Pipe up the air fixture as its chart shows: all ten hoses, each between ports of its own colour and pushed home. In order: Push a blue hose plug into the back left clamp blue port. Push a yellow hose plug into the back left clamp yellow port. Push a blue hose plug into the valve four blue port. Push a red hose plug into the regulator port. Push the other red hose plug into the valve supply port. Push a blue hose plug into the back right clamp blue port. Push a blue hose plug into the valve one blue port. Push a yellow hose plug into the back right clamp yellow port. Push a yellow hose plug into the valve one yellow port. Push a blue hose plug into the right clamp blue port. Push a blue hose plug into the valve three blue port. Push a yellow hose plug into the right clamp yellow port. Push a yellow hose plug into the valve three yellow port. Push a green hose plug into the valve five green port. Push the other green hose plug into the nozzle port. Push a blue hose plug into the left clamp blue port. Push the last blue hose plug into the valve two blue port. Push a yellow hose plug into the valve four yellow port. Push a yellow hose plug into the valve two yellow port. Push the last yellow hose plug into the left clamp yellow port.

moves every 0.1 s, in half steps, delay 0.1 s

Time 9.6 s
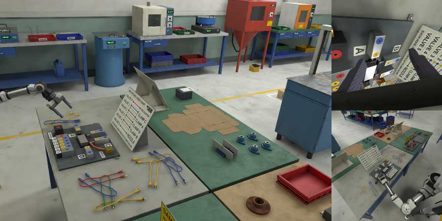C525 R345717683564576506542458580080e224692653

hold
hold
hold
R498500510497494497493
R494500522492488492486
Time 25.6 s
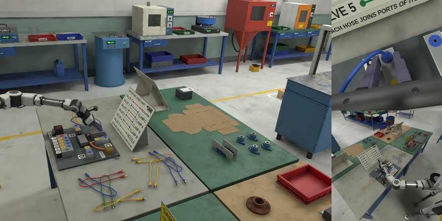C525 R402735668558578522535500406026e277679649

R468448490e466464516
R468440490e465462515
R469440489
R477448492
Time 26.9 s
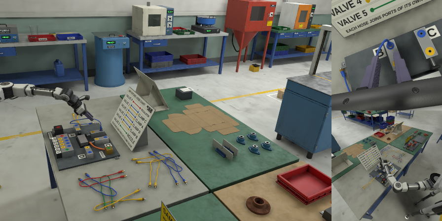C525 R389715666557579524531506405026e264666654

R443460535531518511500
R447468535530518514500
R453480537530518516500
R458488539530516516504e473466498
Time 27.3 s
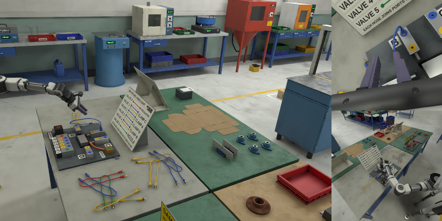C525 R377707674554577534515531406026e255658655

R462496539528516516500e478468498
R465498541529516518500
R466500542528514521500
R467502540528514521500
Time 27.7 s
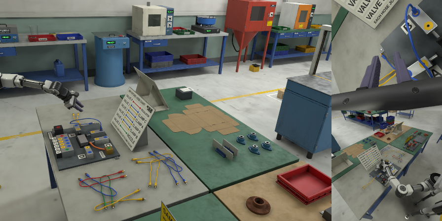C525 R370706681550576543502548412030e251653654

R467502542526514522497
R467502542526514522500
R469504541525512524500e499474492
R470504538525512524500
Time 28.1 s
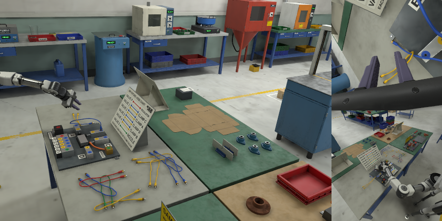C525 R363707689543574552485562423026e249648654

R472504537524512527500
R472506537522512528500
R474506537521510530500e508496499
R474506537521510530500e507508501
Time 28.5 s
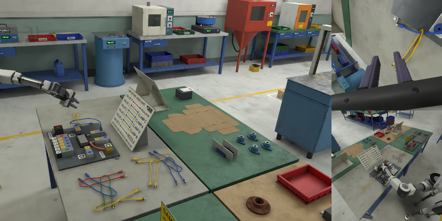C525 R357708697532572562464569438027e250646653

R477506538519510531500e511506500
R477508538517508532500
R477506540516508532500
R477510540514508533500
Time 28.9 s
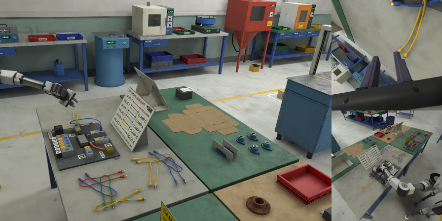C525 R352709705520570569445566449027e253646652

R479510539512506534500
R483512537512506534500
R484512535510506535500
R483516533509504537500
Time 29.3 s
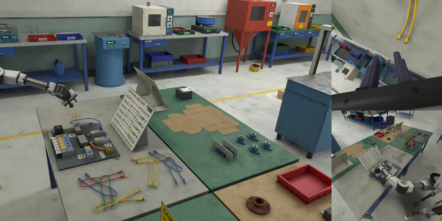C525 R349711712509568573430556456027e259646651

R486518530505504537500e546506490
R487522527505504537504
R487522527503502538500
R487526525500502537500
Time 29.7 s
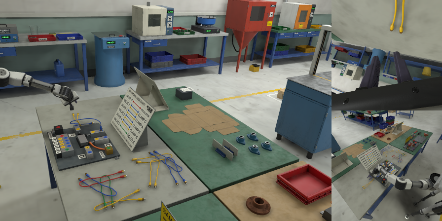C525 R345716719491565575415534460027e268649650

R486528530498502538500
R485536532497502536500
R485550537495500535497
R485564541494500533500
